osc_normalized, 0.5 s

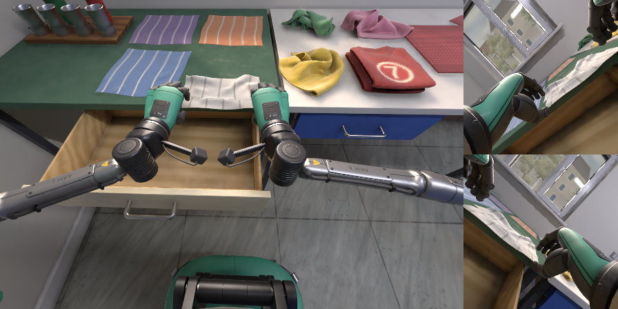R 553 -47 813, 70 2 -72, 71 15 69, 26, tips 15 27 124, 21 67 125, 4 67 125, -12 68 122, -28 70 109. L 553 148 813, 70 1 -72, -71 14 -69, 26, tips 15 -26 124, 21 -67 125, 4 -67 125, -13 -68 122, -28 -70 109. Base. Camera 198 3 1151, 52 3 -85, 4 -100 -1

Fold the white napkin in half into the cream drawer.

[0.049, -0.001, -0.072, 0.001, -0.015, 0.001, 0.46, 0.000, 0.000, 0.000, 0.000, 0.000, 0.000, 0.000, 0.000, 0.000, 0.000, 0.000, 0.000, 0.000, 0.000, 0.000, 0.039, -0.001, -0.059, 0.000, -0.019, -0.001, 0.46, 0.000, 0.000, 0.000, 0.000, 0.000, 0.000, 0.000, 0.000, 0.000, 0.000, 0.000, 0.000, 0.000, 0.000, 0.000, 0.000, 0.000, 0.000]
